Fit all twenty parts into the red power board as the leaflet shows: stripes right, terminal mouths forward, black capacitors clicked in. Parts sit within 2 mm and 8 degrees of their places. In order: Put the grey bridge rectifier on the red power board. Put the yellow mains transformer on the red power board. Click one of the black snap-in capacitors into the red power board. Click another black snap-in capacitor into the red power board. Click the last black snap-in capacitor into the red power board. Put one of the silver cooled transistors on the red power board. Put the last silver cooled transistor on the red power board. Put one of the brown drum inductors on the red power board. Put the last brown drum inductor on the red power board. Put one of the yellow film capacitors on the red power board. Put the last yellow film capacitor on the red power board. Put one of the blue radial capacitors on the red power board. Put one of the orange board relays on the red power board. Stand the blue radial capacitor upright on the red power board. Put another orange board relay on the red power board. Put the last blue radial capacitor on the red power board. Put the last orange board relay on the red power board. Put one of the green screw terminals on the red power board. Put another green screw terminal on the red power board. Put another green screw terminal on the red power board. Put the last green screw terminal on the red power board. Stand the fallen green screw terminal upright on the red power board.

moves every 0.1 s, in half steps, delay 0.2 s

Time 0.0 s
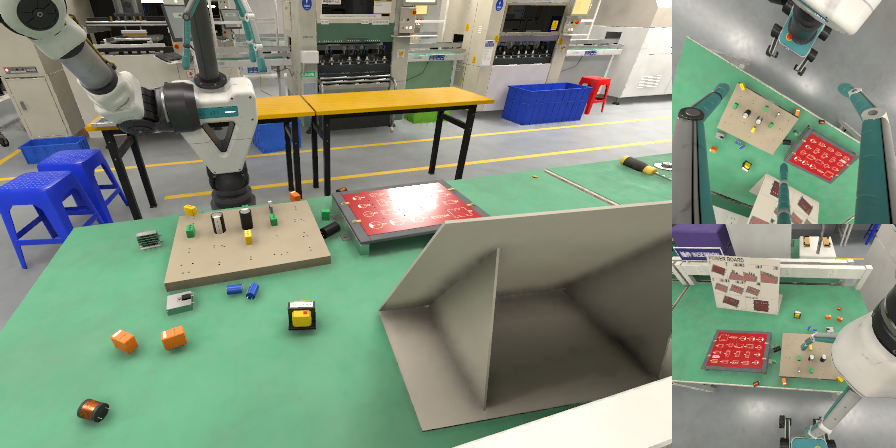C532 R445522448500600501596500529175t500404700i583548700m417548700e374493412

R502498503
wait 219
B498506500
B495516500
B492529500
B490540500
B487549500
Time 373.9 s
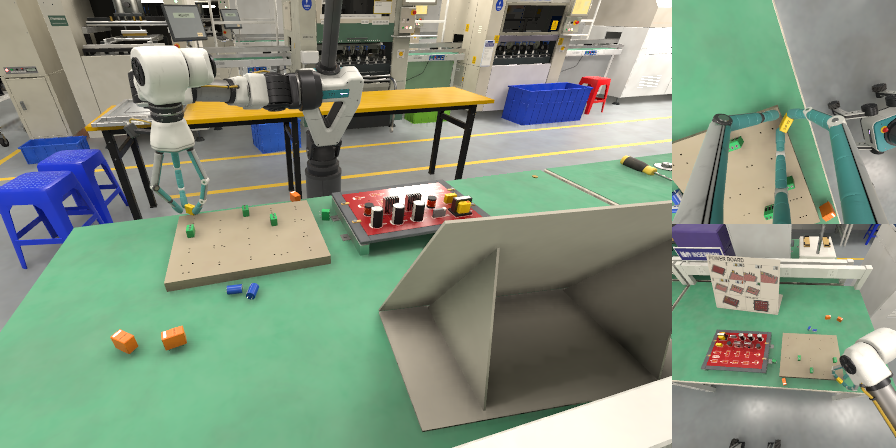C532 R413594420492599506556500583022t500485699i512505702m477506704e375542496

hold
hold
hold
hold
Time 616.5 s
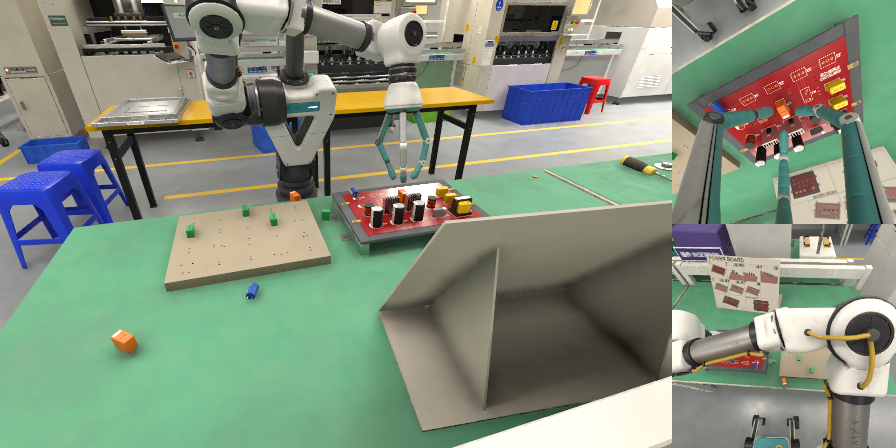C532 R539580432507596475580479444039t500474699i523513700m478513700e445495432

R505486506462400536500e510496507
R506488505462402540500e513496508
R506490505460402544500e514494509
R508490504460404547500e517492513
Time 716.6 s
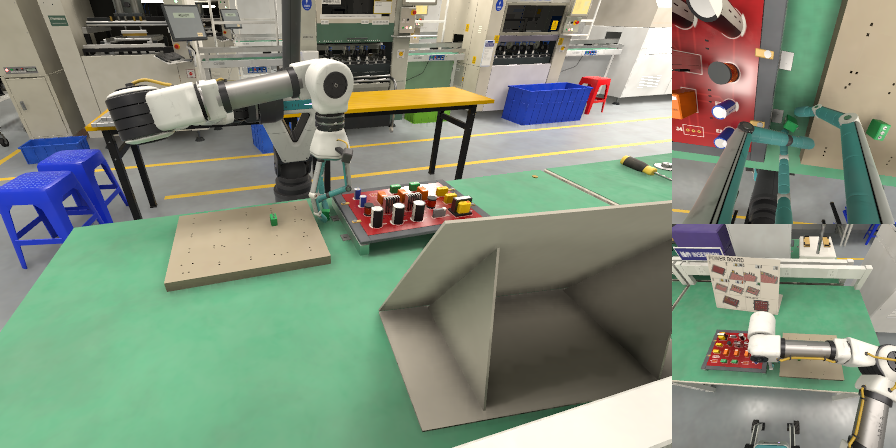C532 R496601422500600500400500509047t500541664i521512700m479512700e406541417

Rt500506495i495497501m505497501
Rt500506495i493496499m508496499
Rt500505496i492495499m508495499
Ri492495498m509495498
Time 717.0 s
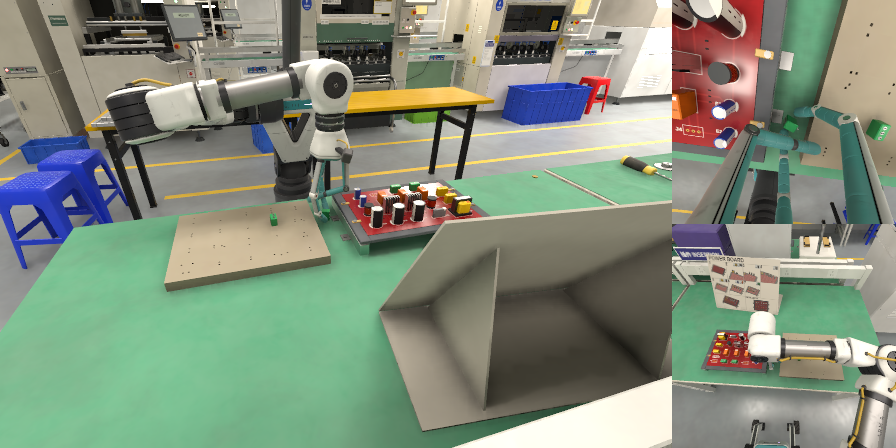C532 R496601422500600500400500509049t500549658i519511700m481511700e406541417

Ri493496498m508495498
Ri493496498m508496498
Ri492497498m509496497
Rm508498498
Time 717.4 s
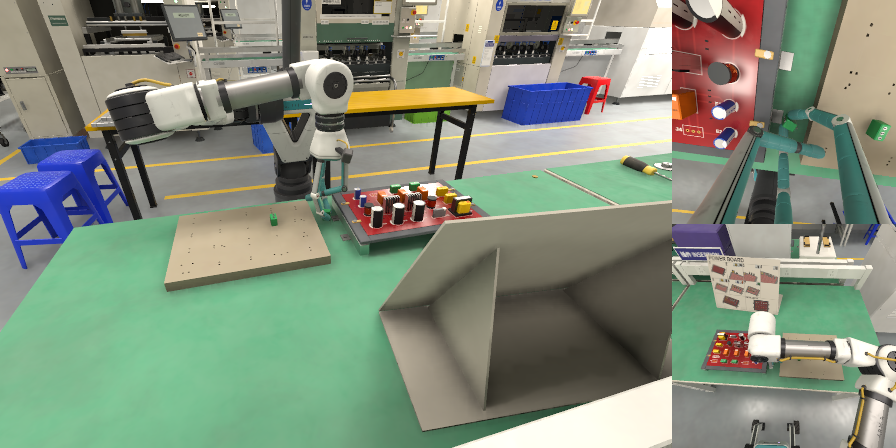C532 R496601422500600500400500509040t500553655i513506699m489505699e406541417

Rm508499498
Ri492499498
hold
hold
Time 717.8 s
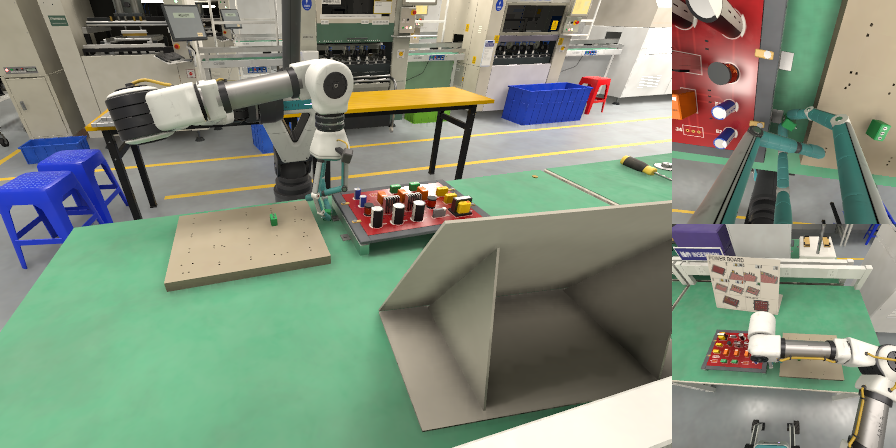C532 R496601422500600500400500509039t500553655i512505699m489504699e406541417

R501480502m508500498
R500460500499502498500
R499434488496508498500i492498498
R497424472492520499500
R493436443484538495500e487466509
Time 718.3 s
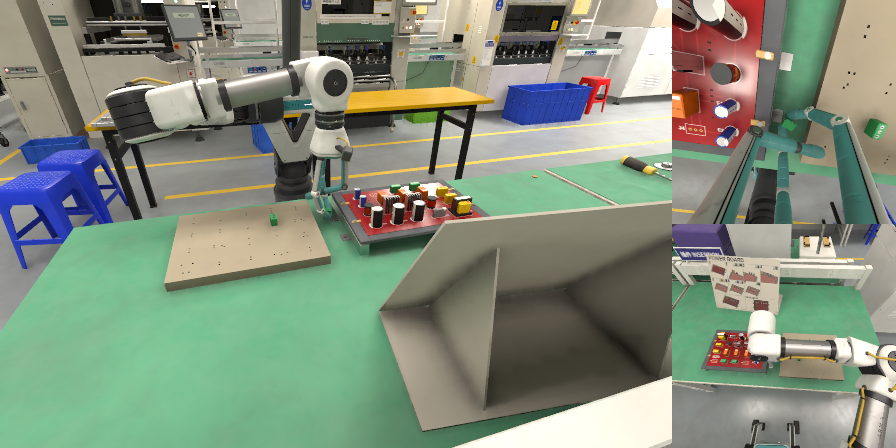C532 R496598422500600499400500509039t500553655i512505699m490504699e406540417

R491456420477554489500e477476509
R488478405472568486500e467488509
R488488402469576481500
R488494405468578476500
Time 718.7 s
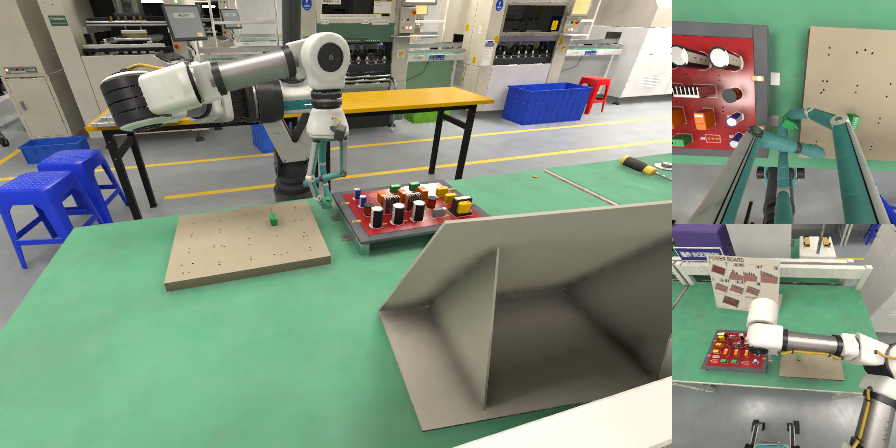C532 R496588414502600492403504526039t500553655i512505699m489504699e404535419

R487496408467578472500
R489502407468578466500
R488506405470576462500
R488510405473570463500
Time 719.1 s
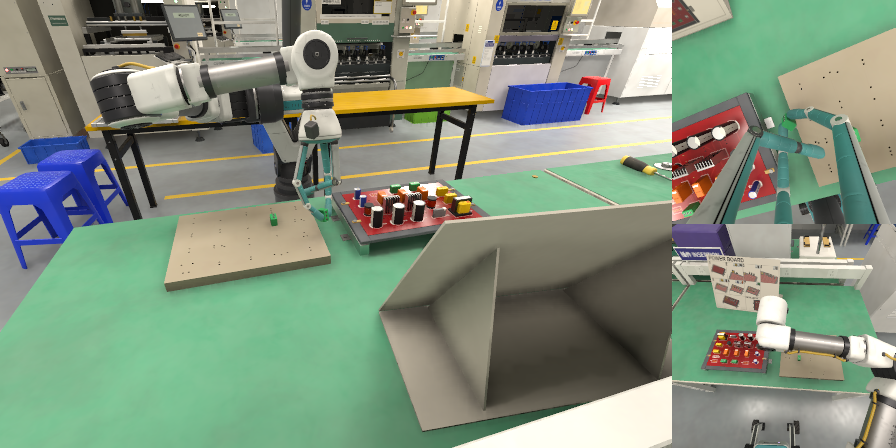C532 R494587397507596474424522561039t500553655i512505699m489504699e399535420

R489514407476562463500
R491530423480548470500e476542501
R493544443485534476500
R496552468491520487500
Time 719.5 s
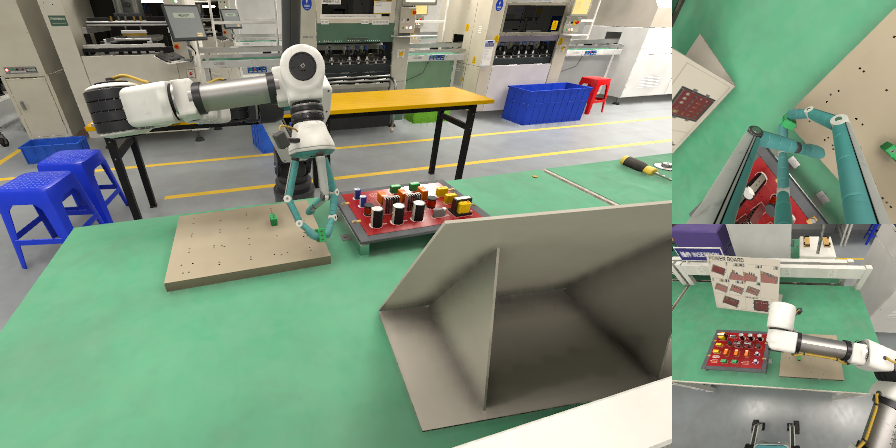C532 R493588380512589456460545580039t500553655i512505699m489504699e394540420

R499548486
R500536500
R499518508500500500500
R500504510515500504500
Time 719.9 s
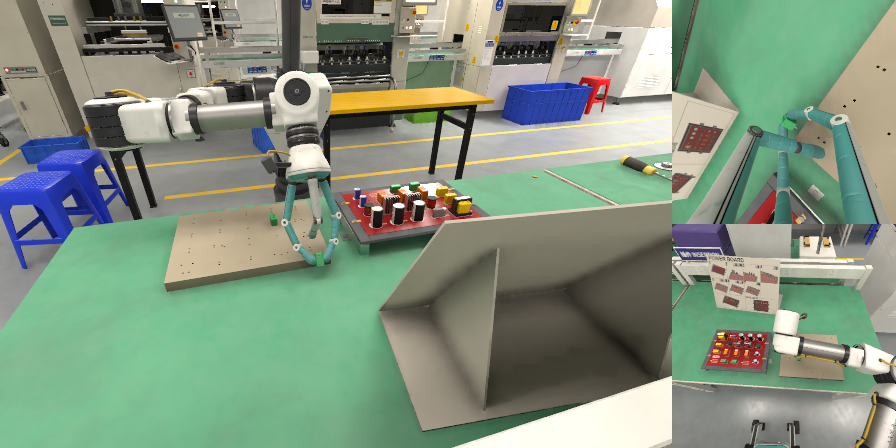C532 R492596371513585449477552582039t500553655i512505699m489504699e392546420

R500492507530500508500
R503486500540500510500
R503484500543500511500
R503484500543500511500
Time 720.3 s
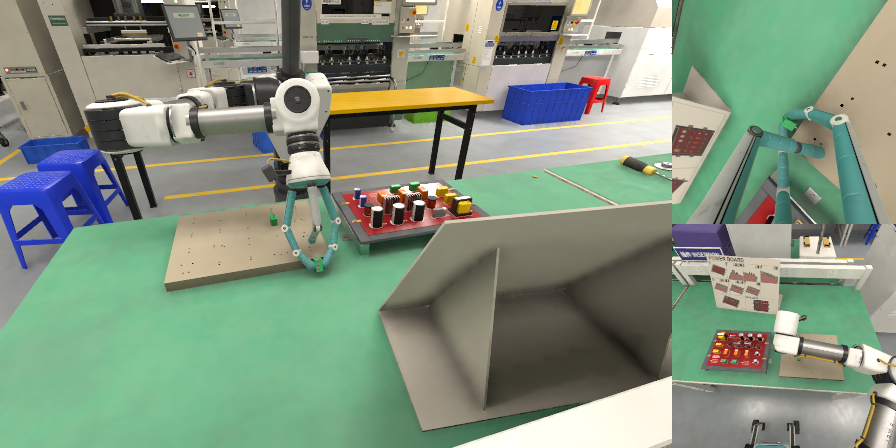C532 R491598372512588454477547585039t500553655i512505699m489504699e393547419

R504486502543500511500
R504488502541500509500
R502490503539500509500
R501490504533500508500e550486493
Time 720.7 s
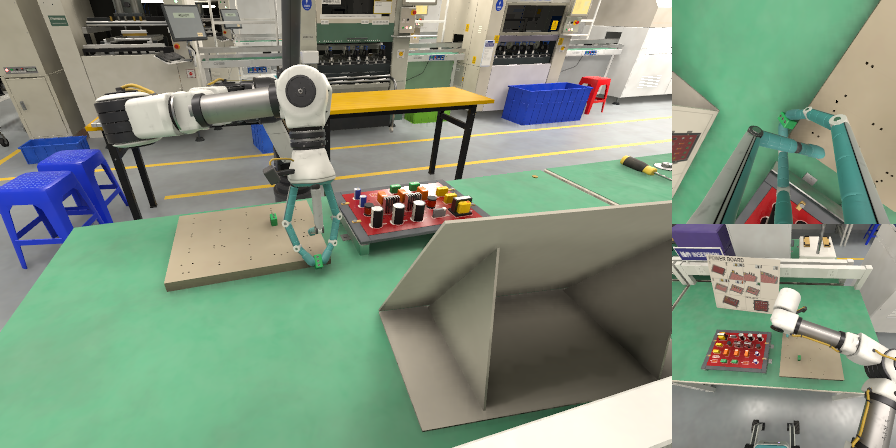C532 R491597373506597476475524594036t500553655i510503698m491504698e401543418

R500490507526500508500
R500492507516498505500
R502494506
hold
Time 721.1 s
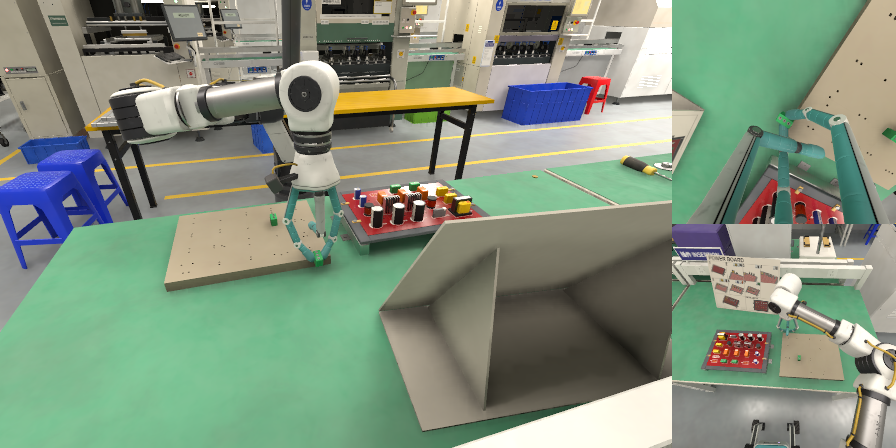C532 R491596375501600496474504597036t500553655i510503698m491504698e408541417

hold
hold
hold
Ri487497497m511495497
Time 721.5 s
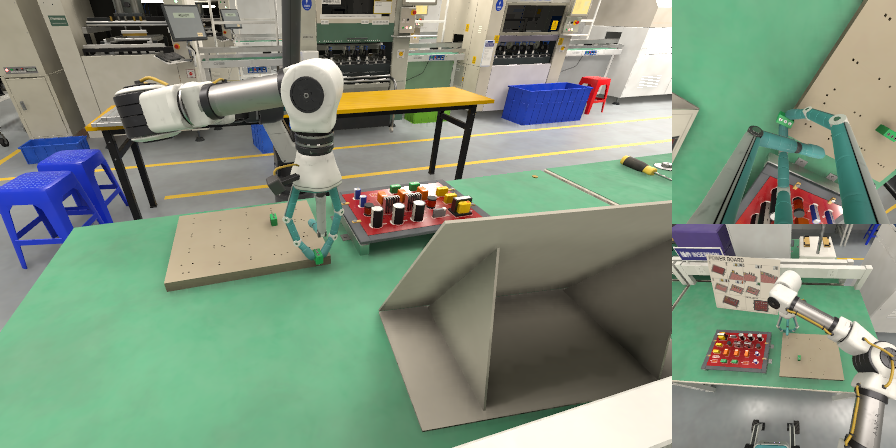C532 R491596375500600500473500596037t500553655i511503699m490504699e410540417

Ri485498496m514495495
Rm516496494
Rm517498494
hold
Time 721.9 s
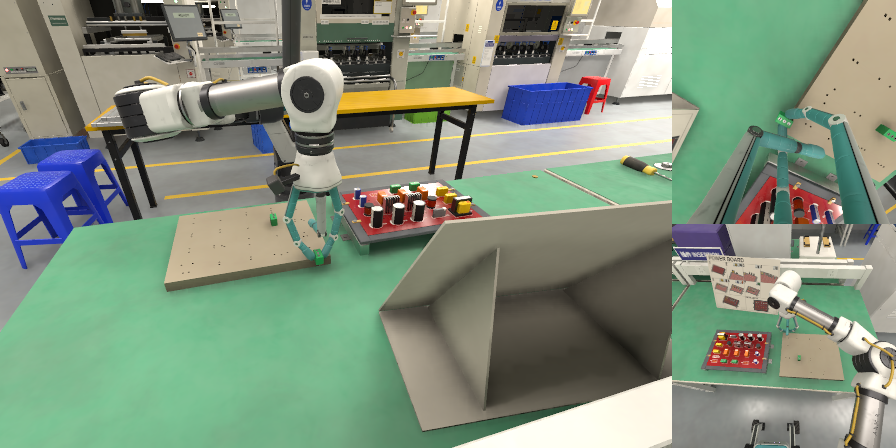C532 R491596375500600500473500596037t500553655i511502699m489503699e410540417

hold
hold
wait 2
R502484499500510500500
R502472499502520499500
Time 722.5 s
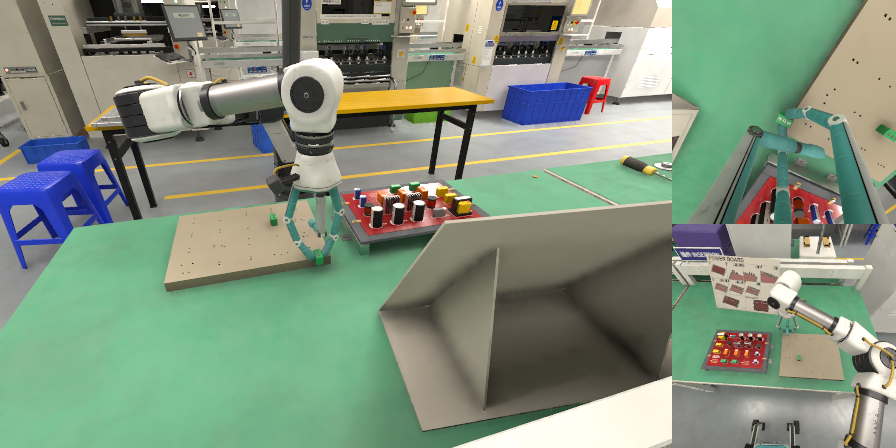C532 R491596375500600500473500596037t500553655i511502699m490503699e410540417

R502460499502544499500
R501458502502566499500
R498456501502588499500e504476505
R497456502502602499500e502472506
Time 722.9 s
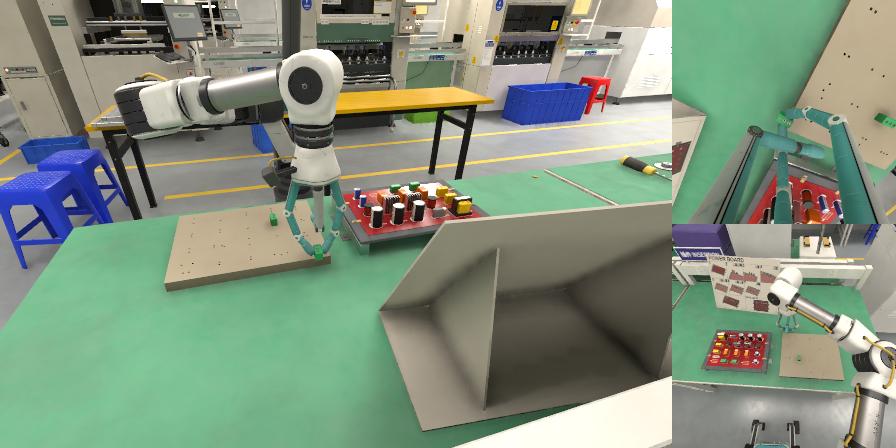C532 R491592375500600500488500599037t500553655i511502699m490503699e411539417

R496456505502610499500e496474508
R495458506502614499500e498474507
R493462508502614499500e495476506
R492464506502616499500e493476508
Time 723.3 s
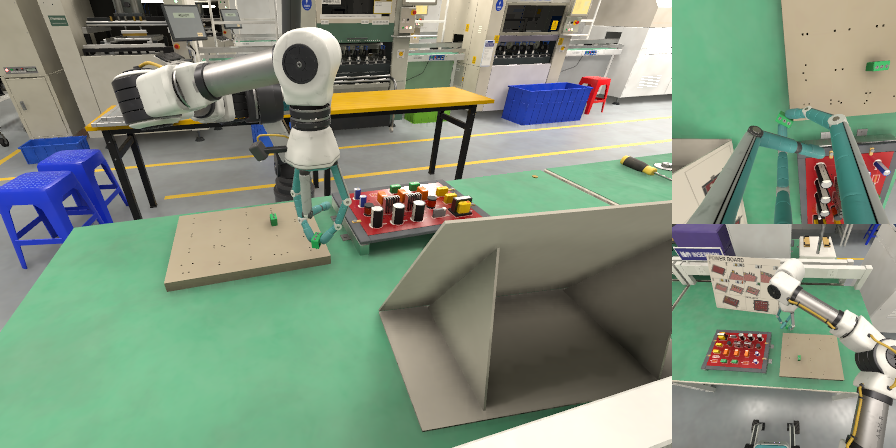C532 R491585375501600501542499591037t500553655i511502699m490503699e411534418

R490466507503616498500e490478507
R489466508503616498500e489478508
R486468508506616498500e487478509
R484470509506616498500e487476509
